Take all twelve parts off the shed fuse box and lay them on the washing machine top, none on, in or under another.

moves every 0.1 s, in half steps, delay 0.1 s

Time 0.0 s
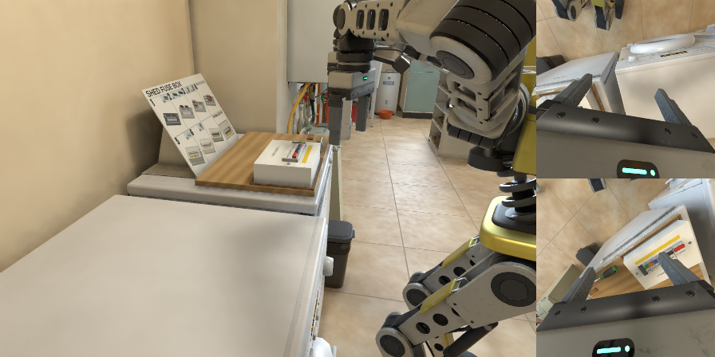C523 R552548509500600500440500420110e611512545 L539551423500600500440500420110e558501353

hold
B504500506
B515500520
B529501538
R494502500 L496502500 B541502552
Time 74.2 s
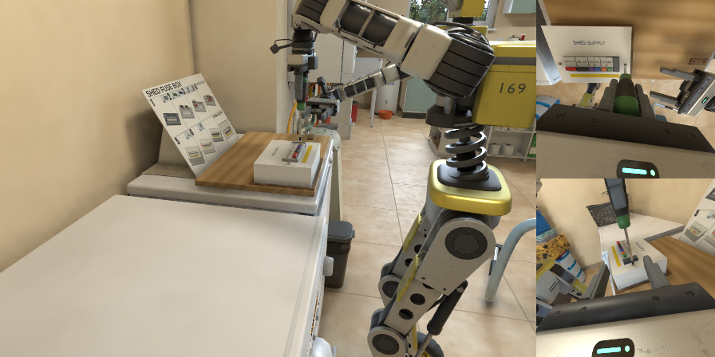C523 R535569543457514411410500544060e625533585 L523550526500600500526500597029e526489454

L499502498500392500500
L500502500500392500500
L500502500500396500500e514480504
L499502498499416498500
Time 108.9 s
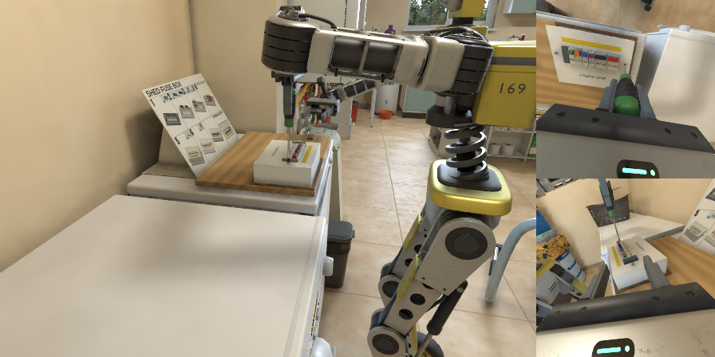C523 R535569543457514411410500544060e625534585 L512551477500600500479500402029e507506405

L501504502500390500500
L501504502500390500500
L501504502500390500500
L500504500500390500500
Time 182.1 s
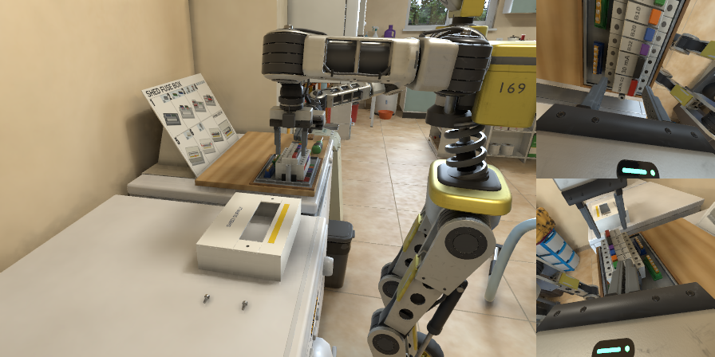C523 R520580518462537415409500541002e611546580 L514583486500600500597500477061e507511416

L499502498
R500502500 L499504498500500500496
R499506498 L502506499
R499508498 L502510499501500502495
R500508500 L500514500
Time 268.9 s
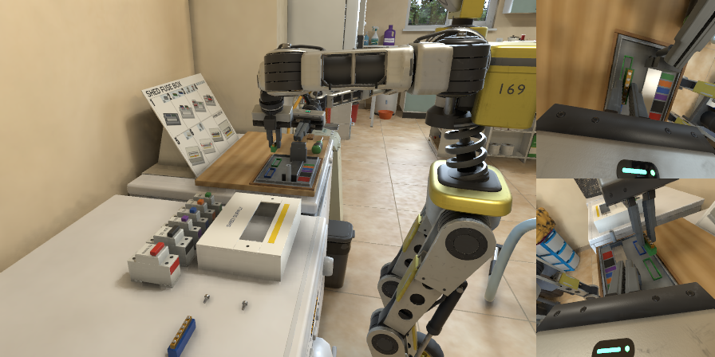C523 R521580519462537415409500541002e611545580 L503582507507595531597500477013e507518419

R506498515 L491486417
R509502516 L490494405
R509502516 L489500397
R506504515 L490502393
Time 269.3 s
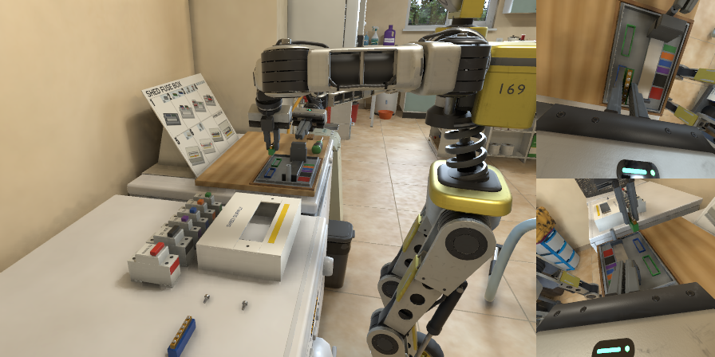C523 R522580522462537415409500541002e612545581 L501580490507595531597500477013e507517405

R505508511 L490502393
R504510507 L491500395
R504512505 L490500393e536492407
R503512503 L490502393
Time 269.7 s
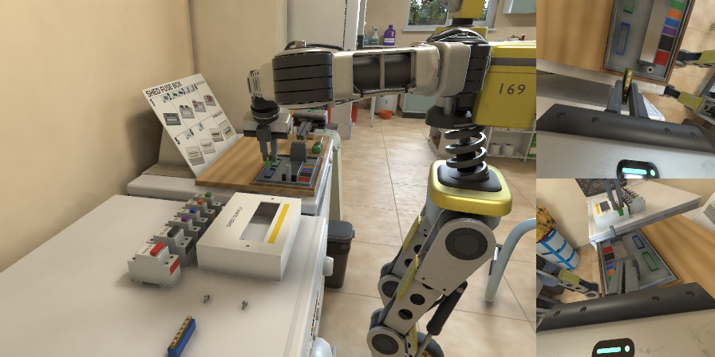C523 R523582524462537415409500541002e614545581 L499580464507595531597500477013e514516379

R500510500 L491502395
R500506500 L491502395
R500504500 L490500393
L491500395
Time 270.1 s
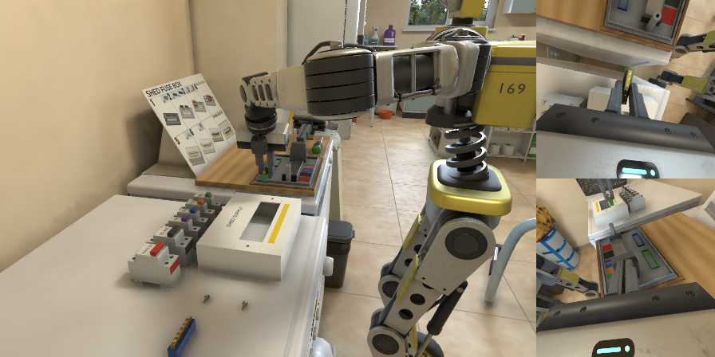C523 R523583524462537415409500541002e614545581 L497581441507595531597500477013e525516361

L491500395
L489500395
L489500395
L491500395
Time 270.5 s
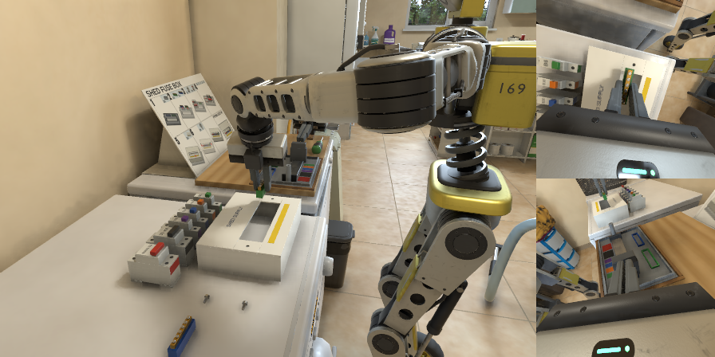C523 R523584524462537415409500541002e614546581 L495580419507595531597500477013e539517349

L490500393
L490500393
L491500395
L489500395
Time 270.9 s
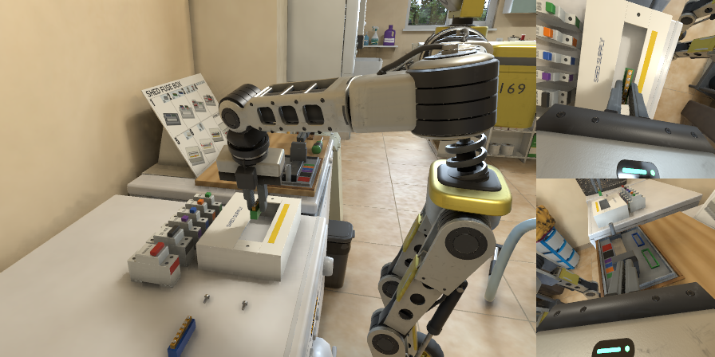C523 R523584524462537415409500541002e614546581 L493580399507595531597500477013e548516344

L488502393
L488502393
L489502395
Re500500500 L491504396e513506496
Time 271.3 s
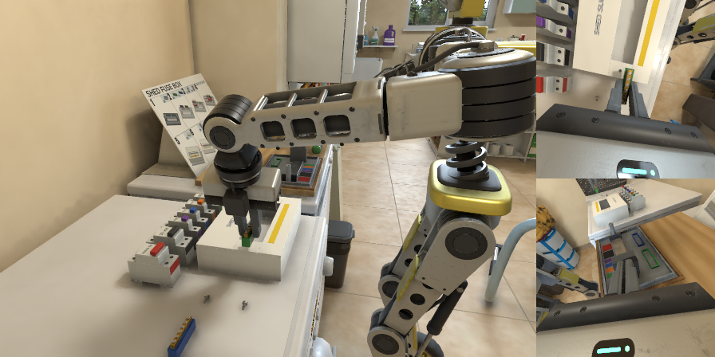C523 R523584524462537415409500541002e614545581 L490581373507595531597500477013e556516340

L490510399
L488518406
L488528414
L486538423
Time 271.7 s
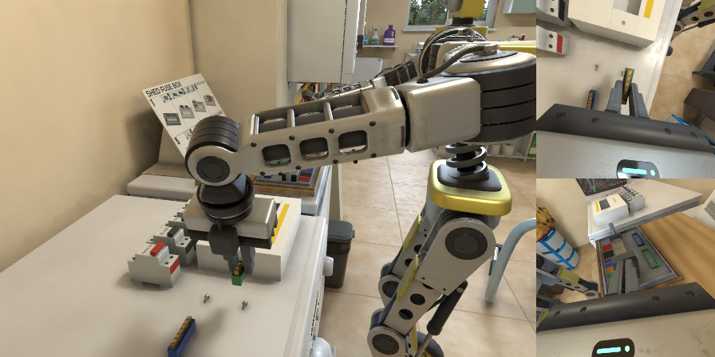C523 R523584524462537415409500541002e614545581 L488584353507595531597500477013e555516341

L485546434
L488550449
L492550463
L493546477
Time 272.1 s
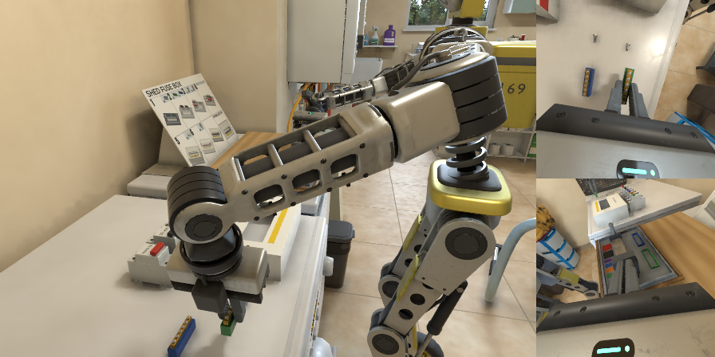C523 R523584524462537415409500541002e614545581 L486594342507595531597500477013e547518344

L497540488
L499532496
L500524500
L500516500
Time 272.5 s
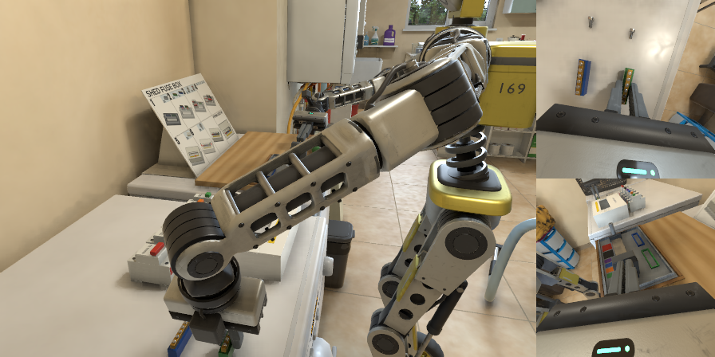C523 R523584524462537415409500541002e614545581 L485602340507595530597500477013e543520346

L500510500
hold
L500502500
hold
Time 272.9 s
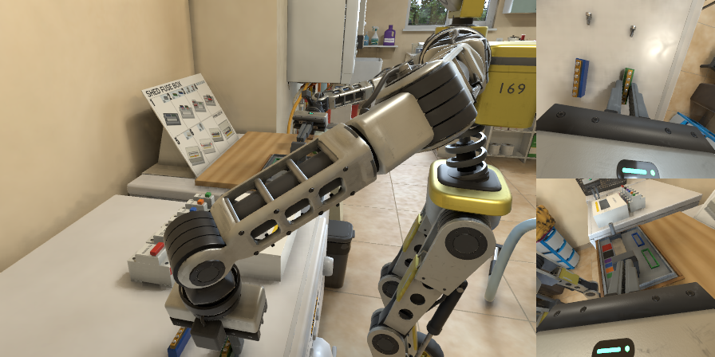C523 R523584524462537415409500541002e614545581 L485603340507595530597500477013e543520347

hold
hold
L500500500500500500515
hold
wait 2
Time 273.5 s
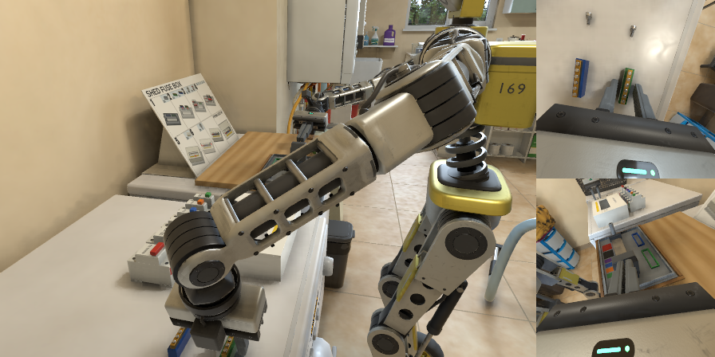C523 R523584524462537415409500541002e614546581 L485603340507595530597500477028e542520347

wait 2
L500496500
L500490500
L500478500
L501468504
L503458512
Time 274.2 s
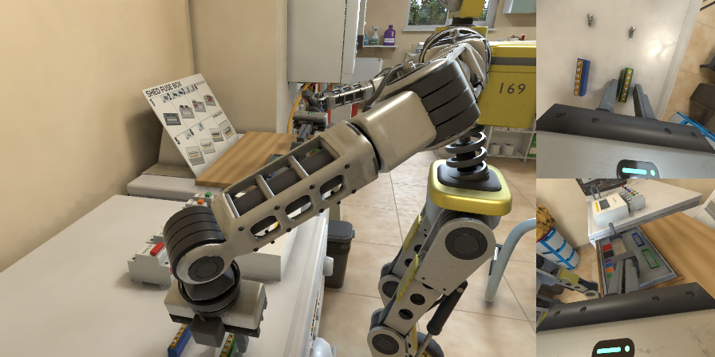C523 R523584524462537415409500541002e614546580 L485600340507595530597500477028e545519346

L506450521
L508444537
L512444551500500500504
L517450568
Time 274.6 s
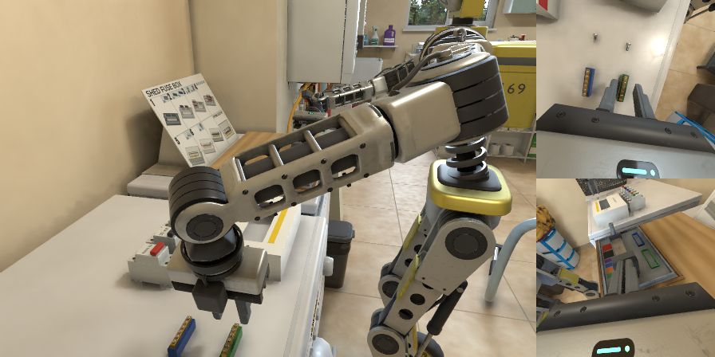C523 R523584524462537415409500541002e614546580 L486591345507595530597500477028e550517343

L519458582500500500506
L522470591e524502491
L521478596e516504498
L521486602e506502500
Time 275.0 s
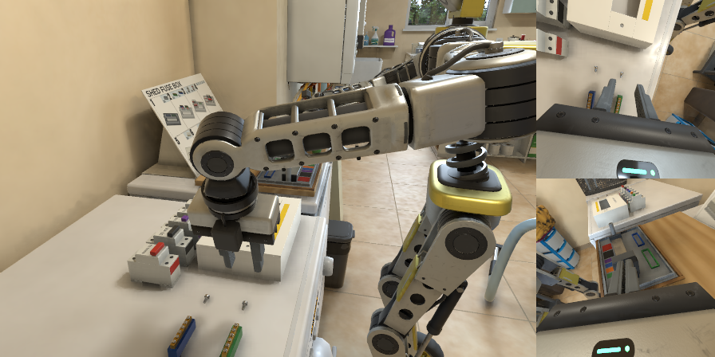C523 R523584524462537415409500541002e614546581 L490582361507595529597500477034e558516340

L520492607502500499504e495500504
L520496607
L520496607502500499503
L522496606
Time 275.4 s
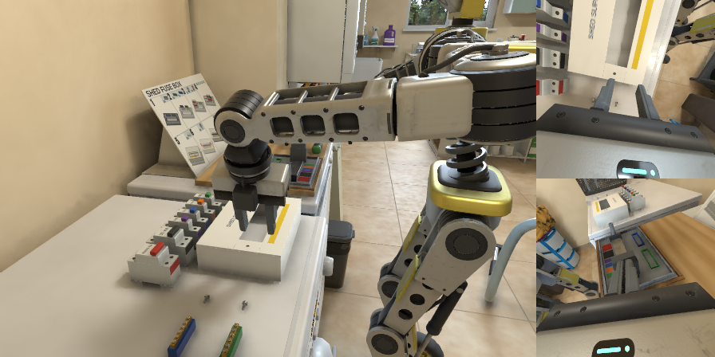C523 R523584524462537415409500541002e614546581 L495579386507595530597500477041e556516340

L524496606
L524494606
L520494607500500500504
L519494605e442498529
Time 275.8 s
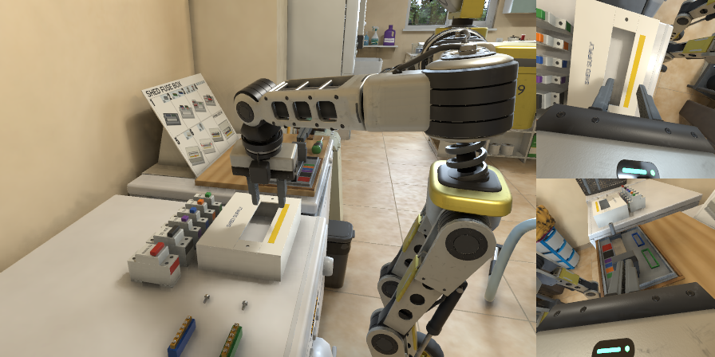C523 R523584524462537415409500541002e614546581 L500578409507595530597500477045e547517344

L521496604502500499503e438494536
Re500496500 L521496604e435492543
L522498606e431496551
L522496606e430498561
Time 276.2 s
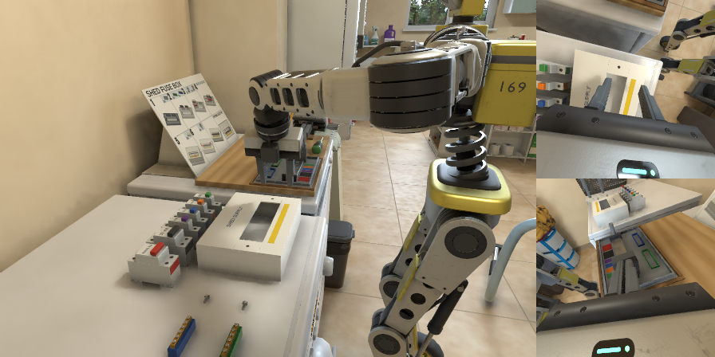C523 R523584524462537415409500541002e613545581 L504577431507595530597500477048e533516354

L524496606500500500504e432496569
L522496606
L522496606500500500503
L522496606
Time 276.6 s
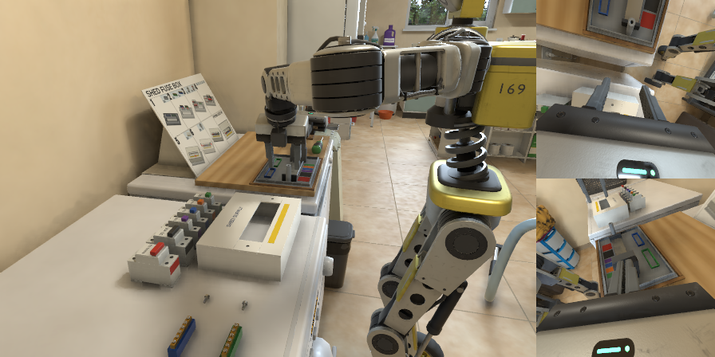C523 R523584524462537415409500541002e613545581 L509577454507595530597500477055e518515370

L522496608
L522496606e458494601
R500502500 L522494606502500499504e466494601
R499504498 L522494606e475494603
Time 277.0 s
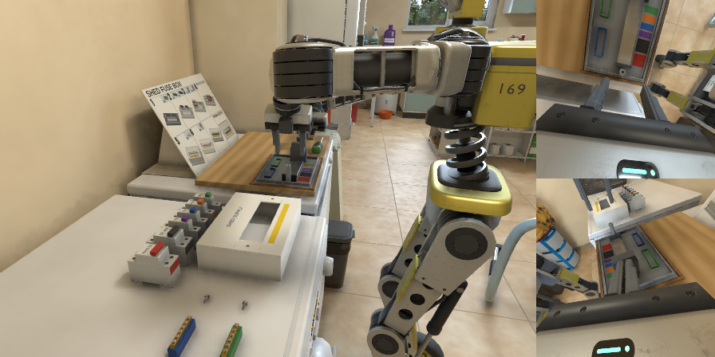C523 R523584524462537415409500541002e613545581 L514576477507595529597500477059e509514392

R501506498 L521496604
R501506498 L521498602
R500506500 L520500600
R500506500 L518506593
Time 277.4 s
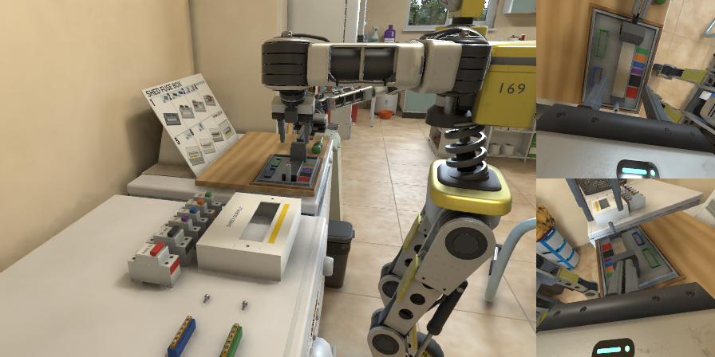C523 R523585524462537415409500541002e613546580 L518575499508595530597499477059e507514414

R500508500 L515510581
R500510500 L512518563
R502512501 L509522547
L506524529
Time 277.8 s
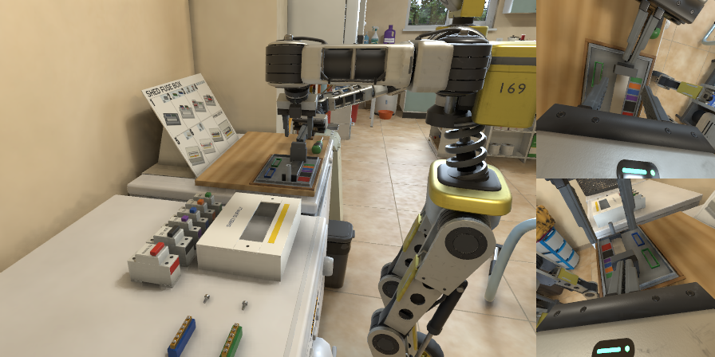C523 R523585524462537415409499541003e613546580 L522578515508595530597499477059e509517429

R502512499 L503520518
L500516508
L499510502
hold
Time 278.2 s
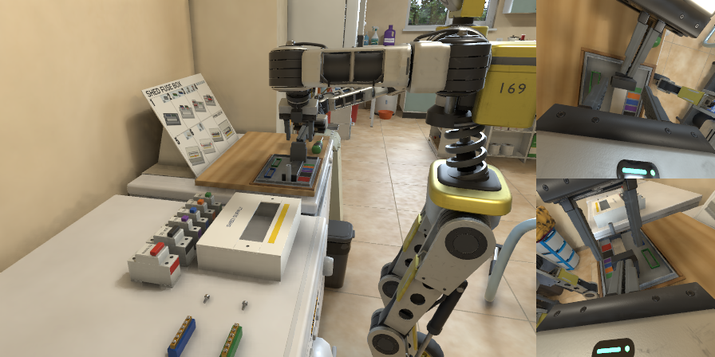C523 R523585524462536415409499541003e613546580 L522582518507595530597500477059e510519431

hold
L500500500
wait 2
L498502501
L498504501500500500497
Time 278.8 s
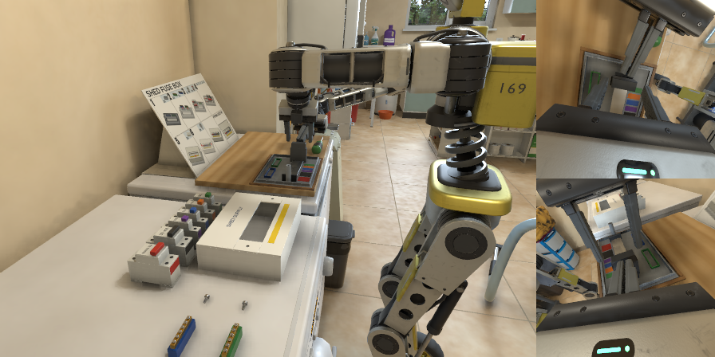C523 R523585524462536415409499541002e613546580 L522582518507595530597500477059e510519431

L498510501
L498512501
L498516501
L498518501
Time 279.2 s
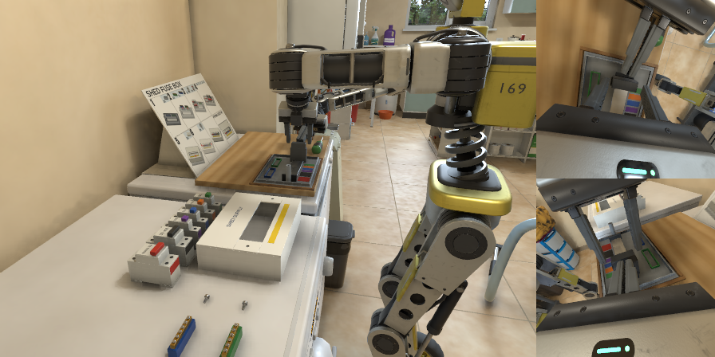C523 R523585524462536415409499541002e613546580 L522584518507595530597500477056e510520431

L499518502500502500500
L499514502
L498508501
L500504500
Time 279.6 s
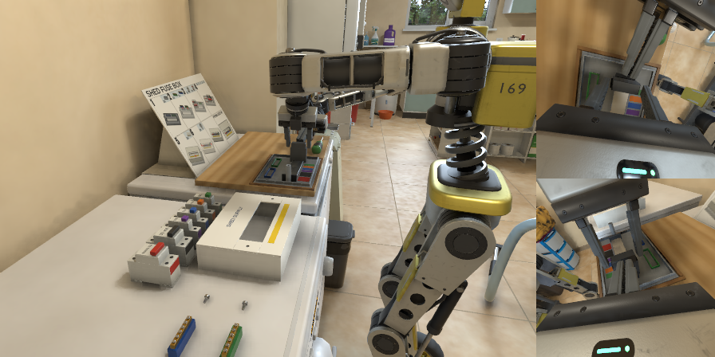C523 R523585524462536415409499541002e613546580 L522587519507595530597500476056e510522431

L500504500
hold
hold
L498500501500500500460
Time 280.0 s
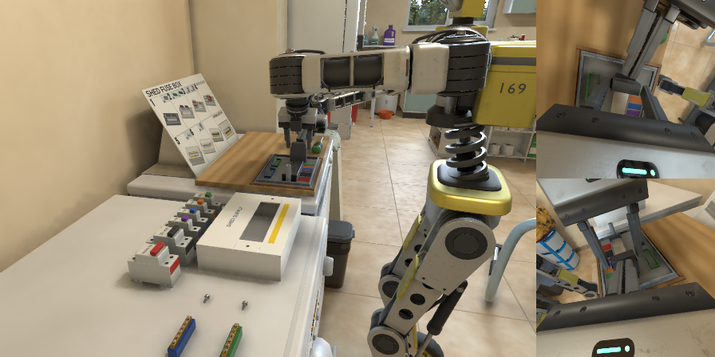C523 R523585524462536415409499541002e613546580 L522588518507595530597500476056e510522431

L498500501500500500460
L500500500500500500490
L500500500500500500490
L500500500500500500490
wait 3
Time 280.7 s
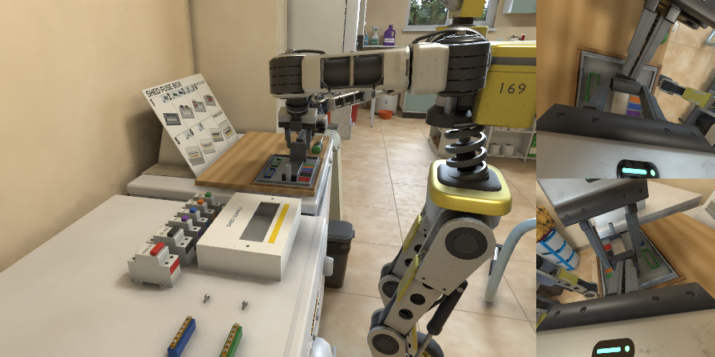C523 R523585524462536415409500541003e613546580 L522588518507595531597500476051e510522431

hold
L500500500500500500515
L500500500500500500509
hold
hold
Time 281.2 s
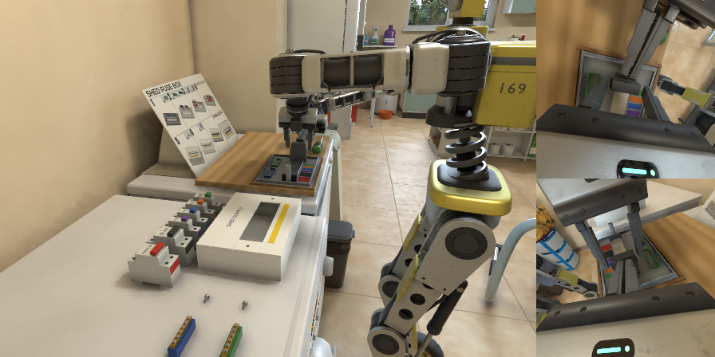C523 R523585524462536415409499541002e613546580 L522588518507595531597501476060e510522431

hold
L499502502
L499506502
L501512502
L500514500
L500514500
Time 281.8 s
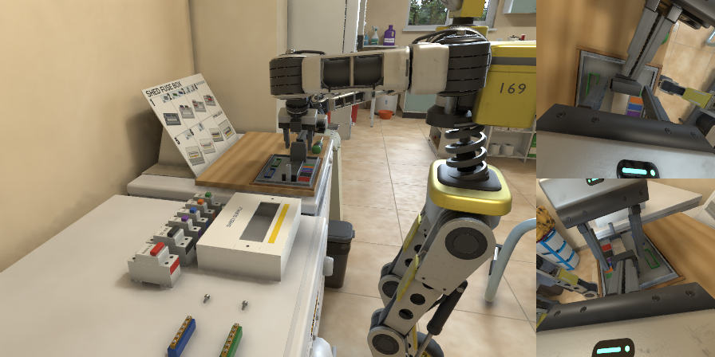C523 R523585524462536415409499541002e613546580 L522589519507595531597500476060e510523432

L501510502
L501506502
L498504501
hold
